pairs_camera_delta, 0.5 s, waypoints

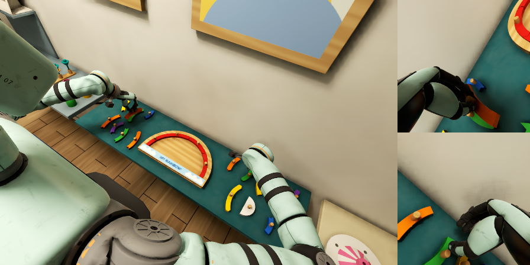R 212 129 760, -8 65 76, 60 -58 55, 26, tips 13 20 104, 20 59 106, 5 59 105. L -313 -108 881, -8 64 76, -77 44 -46, 2, tips 12 -32 104, 21 -50 105, 5 -44 104. Base. Camera 707, 8 -65 -76

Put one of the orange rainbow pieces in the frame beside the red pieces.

R: position x=+0 y=+0 z=+0 rotation rx=+0.1 ry=-0.1 rz=+0.0 grip=+1 thumb thumb_x=+0 thumb_y=+0 thumb_z=+0 index index_x=+0 index_y=+1 index_z=-1 middle middle_x=+0 middle_y=+0 middle_z=+0 | L: position x=+102 y=+80 z=-53 rotation rx=-1.3 ry=+6.1 rz=+7.0 grip=-2 thumb thumb_x=+1 thumb_y=-7 thumb_z=-2 index index_x=-1 index_y=+6 index_z=-2 middle middle_x=+0 middle_y=+2 middle_z=-1 | base forward=+0 left=+0 turn_left=+0.0
